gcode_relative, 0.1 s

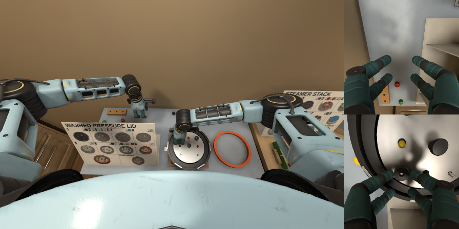R 332 -31 93, -1 8 -100, -100 -6 0, 24, tips 19 -20 131, 19 20 131, -19 19 131, -19 -20 131. L 460 171 156, 0 0 -100, -100 3 0, 34, tips 18 25 131, 19 -25 131, -19 -25 131, -19 25 131. Base. Head 0 60. Camera 121 1 730, 49 0 -87, 0 -100 0

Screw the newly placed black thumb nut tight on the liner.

T1 G91 G1 X1.5 Y0.9 Z-0.2 A0.0 B0.0 C-6.1 S18.8
T1 M100 (index) 0.0 -2.8 0.0
T1 M100 (middle) 0.0 -2.0 0.2
T1 M100 (ring) 0.0 2.5 0.1
T2 G91 G1 X0.0 Y0.0 Z0.0 A0.0 B0.0 C0.0 S33.9
